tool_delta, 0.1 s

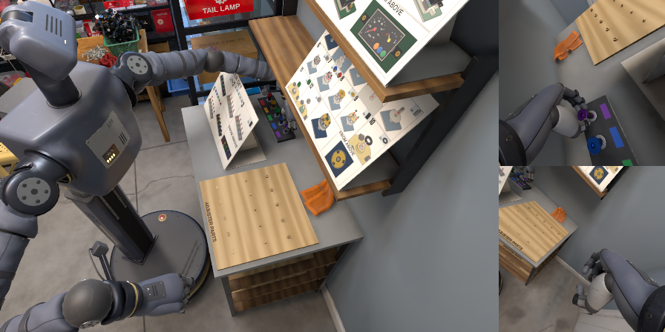R -177 730 164, 0 100 0, 93 0 38, 11, tips 17 28 107, 17 66 108, 6 43 74, -10 40 66, -21 39 60. L 162 1015 957, -6 99 13, -43 -14 89, 18, tips 15 -31 124, 23 -63 124, 6 -65 125, -10 -42 56, -22 -42 51. Base. Camera 1082, -1 81 58, 100 1 0

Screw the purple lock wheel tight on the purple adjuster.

R500500500500500500501t500500500i500500500m500500499r500500500l500500499 L500500500500495537485t499488496i499503499m500509496r500499500l500500500 B500500500
